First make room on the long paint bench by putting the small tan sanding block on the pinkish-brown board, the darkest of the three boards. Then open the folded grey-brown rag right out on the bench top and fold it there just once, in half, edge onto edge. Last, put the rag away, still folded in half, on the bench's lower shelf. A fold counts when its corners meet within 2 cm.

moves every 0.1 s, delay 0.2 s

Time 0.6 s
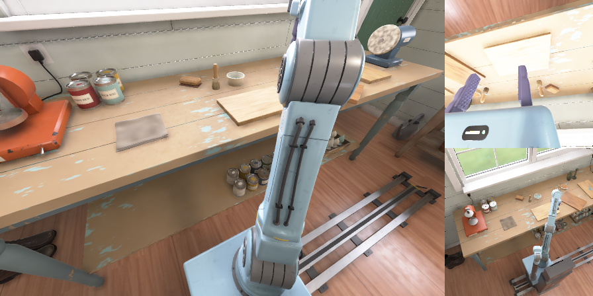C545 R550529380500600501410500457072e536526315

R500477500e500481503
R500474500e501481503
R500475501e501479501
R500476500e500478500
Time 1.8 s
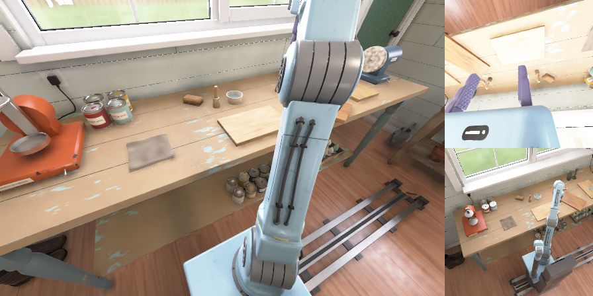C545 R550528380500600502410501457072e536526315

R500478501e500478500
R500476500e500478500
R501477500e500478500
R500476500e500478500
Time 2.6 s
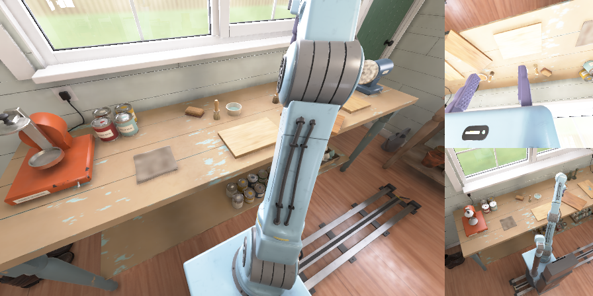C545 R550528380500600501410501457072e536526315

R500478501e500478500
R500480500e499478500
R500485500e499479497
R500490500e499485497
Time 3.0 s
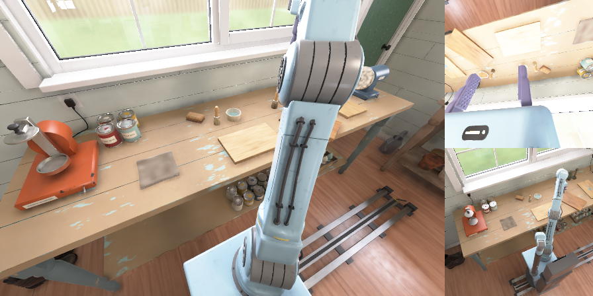C545 R550529380500600501410501457072e536526315

R500494500e500493499
R500498500e500499500
hold
hold
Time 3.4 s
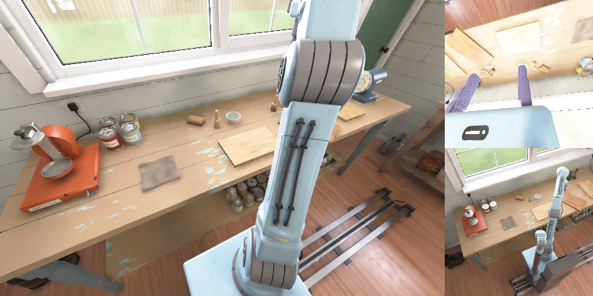C545 R550530380500600501410500457072e536525315

hold
B500499500
B500491500
B500477500
B500462500
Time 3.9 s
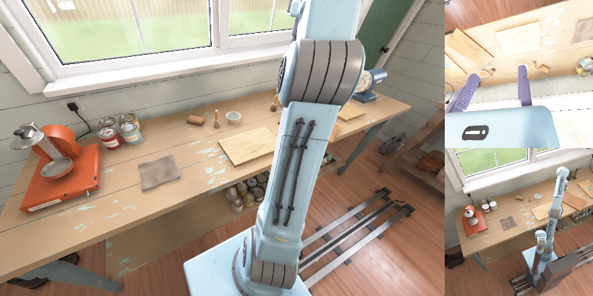C545 R550529380500600501410501457072e536525315

B500453500
B500451500
B500458500
B500470500
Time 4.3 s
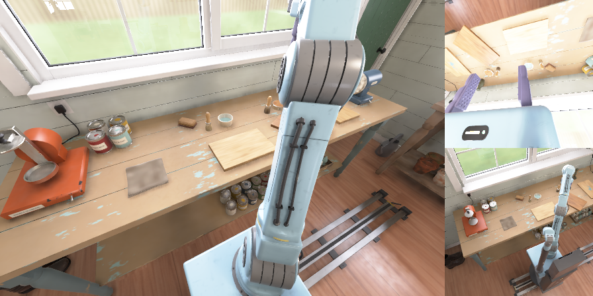C545 R550530380500600501410500457072e533525313

B500486500
hold
hold
hold
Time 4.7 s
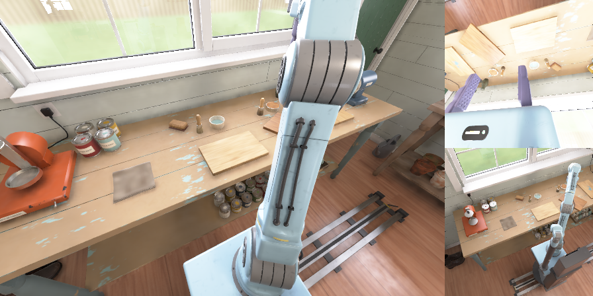C545 R550530380500600501410500457072e536525315

hold
hold
R490507504501498500500
R480515510502496500500
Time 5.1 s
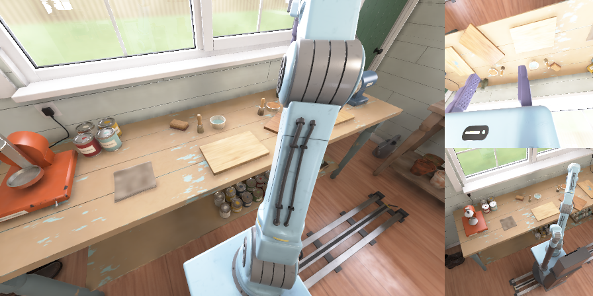C545 R550530380500600501410500457072e536525315

R470522514503494501500
R465525517504493501500
R462528518504492501500
R460529519504492501500
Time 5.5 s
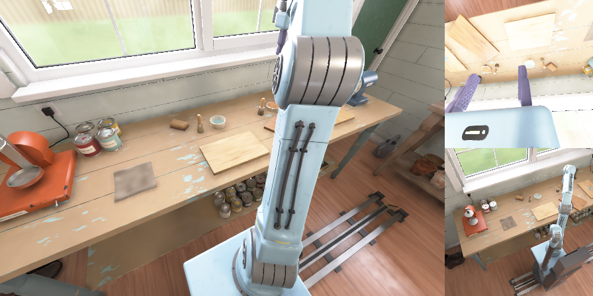C545 R541537385499600504413501451072e533524312

R461529519504492501500
R461529519505492501500
R461529519505492501500
R460529519504492501500
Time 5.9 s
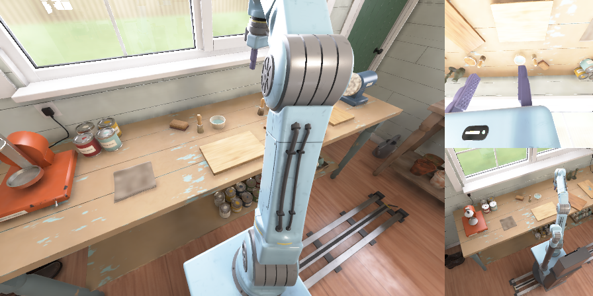C545 R522551394497599510420504440072e528523311

R460529519504492500500
R461529519504492500500
R461528519504492501500
R461530520504491501500
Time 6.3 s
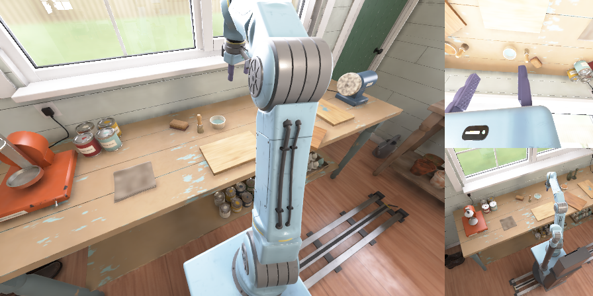C545 R506562401495599515427506432072e525525315

R460530520505491501500
R460529519505492501500
R461529519504492501500
R461530519504492501500
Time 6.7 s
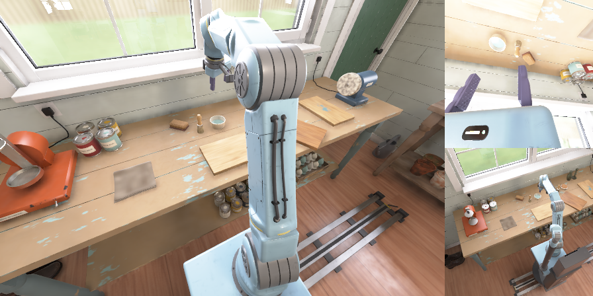C545 R489575410491598520436510423072e520528322

R461529519504492501500
R460529519505491501500
R460530520505491501500
R461529519504492501500
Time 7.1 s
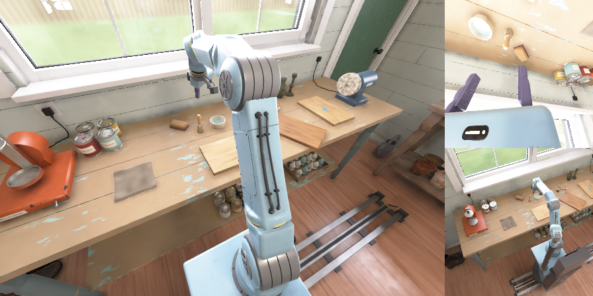C545 R472587418487596524446513417072e513534331

R461529519504492501500
R461530520505492501500
R464531520505492501500
R467533521504492500500
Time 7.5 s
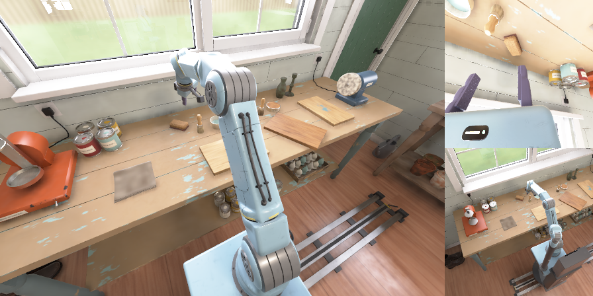C545 R455600426482594528457518412072e505544341

R473534522503494500500
R480535521
R487535520501499500500
R491537521
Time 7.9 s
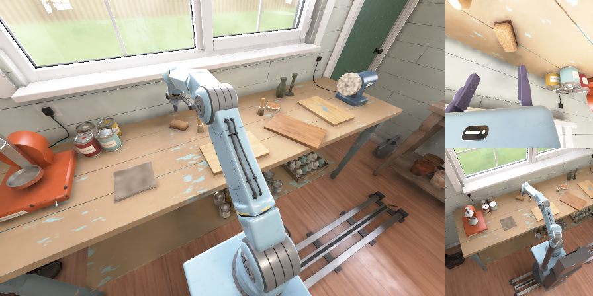C545 R441614435479593530465522409072e496557350

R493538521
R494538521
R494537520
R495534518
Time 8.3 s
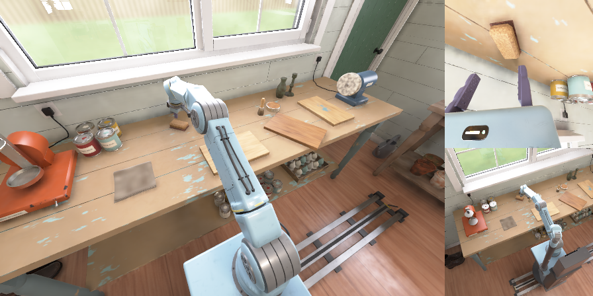C545 R437632445479593531466522409072e490577361

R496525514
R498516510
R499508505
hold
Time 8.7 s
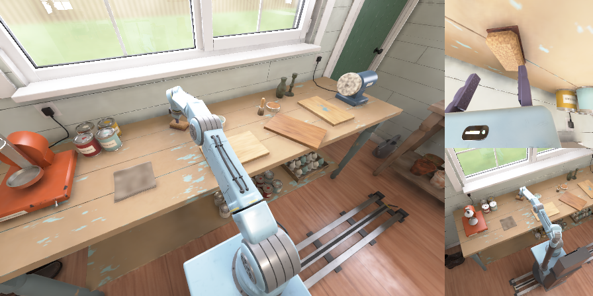C545 R435644452479593531466522409072e486593365

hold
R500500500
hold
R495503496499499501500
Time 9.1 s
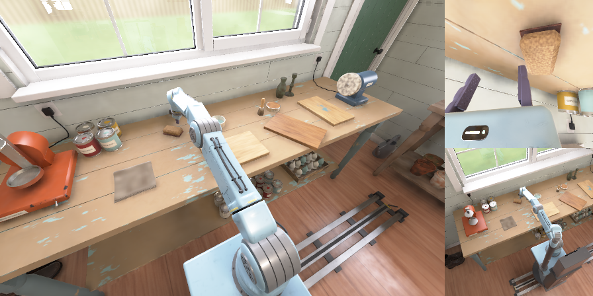C545 R435644452479593531466523409072e486594365

R487506490497499501500
R484510487496499500500
R486513489496498500500
R492516493497499500500
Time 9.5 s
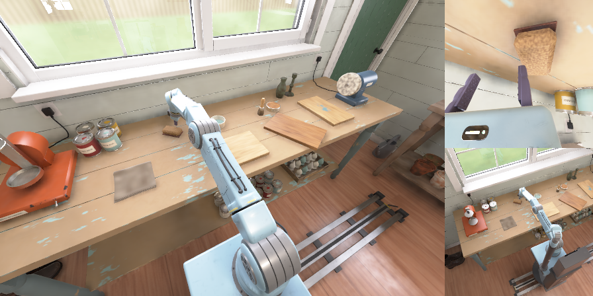C545 R431646449478593528466520408072e485595365

R497518497
R499518499
R499524499
R499526499
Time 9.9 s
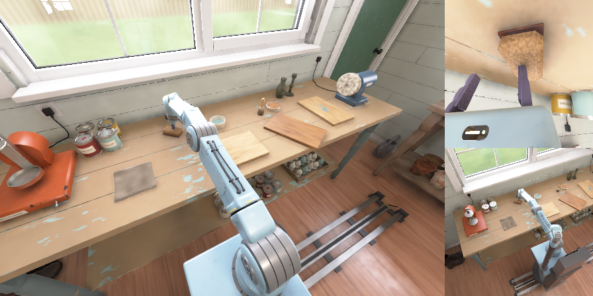C544 R428650447477594526467518407072e482598365

R499527499
hold
hold
R500517499
R500508498
